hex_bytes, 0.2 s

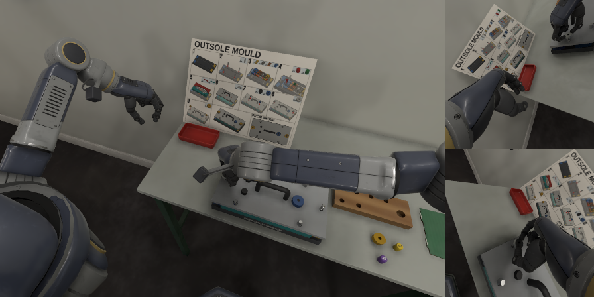R 14 533 343, 0 100 0, -30 0 95, 8, tips 17 30 107, 19 63 107, 6 45 63, -10 43 56, -22 42 51. L -221 444 484, 0 100 0, -91 0 -42, 24, tips 15 -27 125, 23 -66 125, 7 -66 125, -10 -40 66, -21 -39 59. Base. Camera 607, 0 77 64, 100 0 0

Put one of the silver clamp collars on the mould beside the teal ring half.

8147F1808800800800FFF800800800800800800800800800800800800800800800800800800800800800C04800800800800800800800800800800800800800800800800800800
